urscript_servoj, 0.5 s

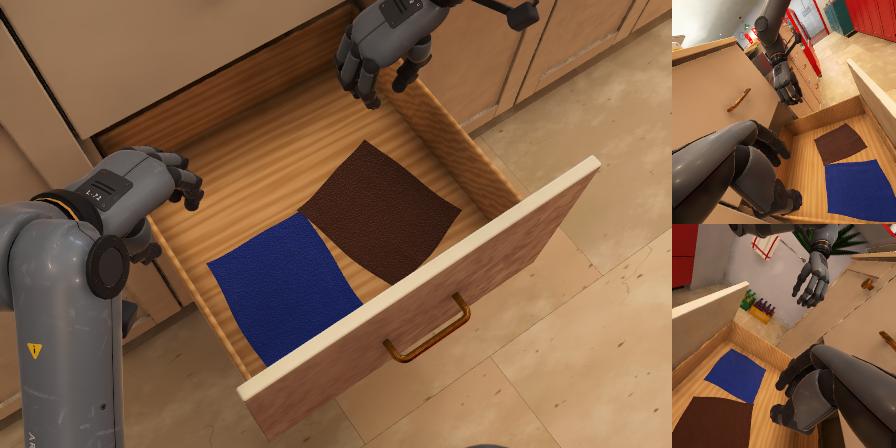R joints 84 64 -99 88 138 -43 -67, 593 -187 756, 1 0 -100, 16 99 1, 19, tips 17 29 124, 25 64 125, 6 64 124, -14 65 121. L joints 21 28 -15 112 58 -80 -24, 560 108 804, 7 -12 -99, -47 87 -14, 43, tips 17 -17 124, 26 -77 125, 6 -77 125, -15 -77 121. Torso joints 530. Camera 222 138 1464, 34 -23 -91, -56 -83 1
servoj([1.4701, 1.1204, -1.7349, 1.5289, 2.4171, -0.7540, -1.1760]) # right
rq_move(205) # right
set_thumb([0.017, 0.029, 0.124]) # right
set_index([0.025, 0.064, 0.125]) # right
set_middle([0.006, 0.064, 0.124]) # right
set_ring([-0.014, 0.065, 0.121]) # right
servoj([0.3717, 0.4847, -0.2577, 1.9628, 1.0051, -1.3988, -0.4227]) # left
rq_move(140) # left
set_thumb([0.017, -0.017, 0.124]) # left
set_index([0.026, -0.077, 0.125]) # left
set_middle([0.006, -0.077, 0.125]) # left
set_ring([-0.015, -0.077, 0.121]) # left
set_torso([0.530])

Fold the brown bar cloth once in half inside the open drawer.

servoj([1.4710, 1.1217, -1.7331, 1.5305, 2.4150, -0.7558, -1.1723]) # right
set_thumb([0.016, 0.029, 0.124]) # right
set_ring([-0.014, 0.064, 0.121]) # right
servoj([0.3730, 0.4858, -0.2571, 1.9639, 1.0066, -1.4000, -0.4211]) # left
set_thumb([0.017, -0.016, 0.124]) # left
set_index([0.026, -0.076, 0.125]) # left
set_torso([0.492])
